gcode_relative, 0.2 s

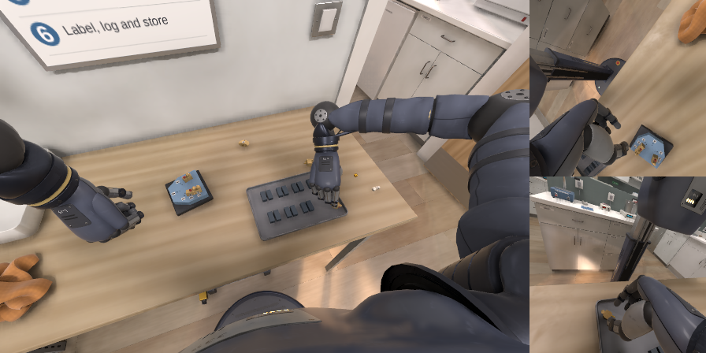R 350 -281 45, -24 -26 -94, -85 51 8, 11, tips 15 28 124, 16 65 126, 6 43 75, -10 40 66, -21 39 60. L 368 187 192, 62 -24 -75, 77 1 64, 14, tips 15 -27 124, 15 -67 126, 7 -43 73, -10 -40 66, -21 -39 60. Base. Camera 120 -19 551, 56 -15 -81, -26 -97 0

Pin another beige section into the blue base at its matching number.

T1 G91 G1 X-2.1 Y-2.6 Z-9.8 A0.3 B0.2 C0.0 S10.8
T2 G91 G1 X0.0 Y0.0 Z0.0 A0.0 B0.0 C0.0 S13.8
